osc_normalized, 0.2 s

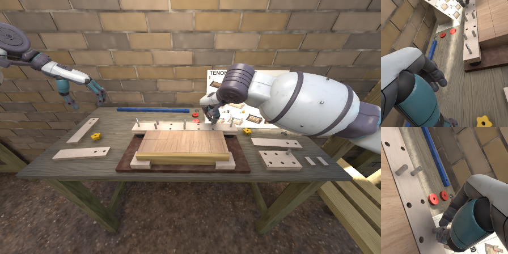R 769 -12 99, 29 -21 -93, 73 68 7, 0, tips 22 45 153, 25 69 155, 9 56 79. L 690 529 175, 1 0 -100, -57 82 0, 68, tips 21 -14 153, 29 -102 155, 6 -102 155. Camera 264 13 424, 79 12 -60, 15 -99 0

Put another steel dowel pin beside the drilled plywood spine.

[0.005, -0.005, -0.020, 0.000, 0.000, 0.000, 1.00, 0.000, 0.000, 0.000, 0.000, 0.000, 0.000, 0.000, 0.000, 0.000, 0.000, 0.000, 0.000, 0.000, 0.000, 0.000, -0.14, 0.000, 0.000, 0.000, 0.000, 0.000, 0.000, 0.000, 0.000, 0.000]
